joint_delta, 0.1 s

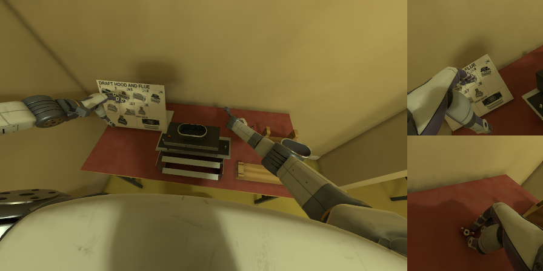R joints 46 3 -65 34 2 -54 116, 694 -139 19, 26 18 -95, 57 -82 0, 7, tips 15 31 124, 15 62 125, 6 44 75, -10 40 66, -21 39 59. L joints 22 105 -50 118 51 -9 55, 469 431 333, 24 -19 -95, -97 3 -26, 96, tips 15 12 123, 21 -106 124, 4 -106 126, -12 -107 122, -28 -105 102. Torso joints 799. Base. Camera 119 9 776, 53 7 -84, 13 -99 0

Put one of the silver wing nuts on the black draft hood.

R500500500500500500500495t500505500i500496500m500500500r500500500l500500500 Li500500500r500500500l500500500
